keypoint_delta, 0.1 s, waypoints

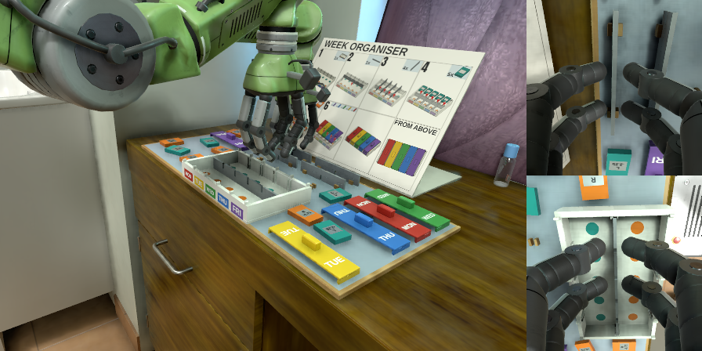R 21 195 577, 0 100 1, -80 0 -60, 12, tips 18 -14 147, 18 14 147, -18 14 147, -18 -14 146. L 81 264 829, 0 100 0, -80 0 -60, 12, tips 18 14 147, 18 -14 147, -18 -14 147, -18 14 147. Base. Camera 309, 2 39 92, 100 -4 0

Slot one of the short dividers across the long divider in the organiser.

R500499500505501502497501497t500500500i500500500m500500500r500500500 L500508500496500498503500504t500500500i500500500m500500500r500501500 B500500500
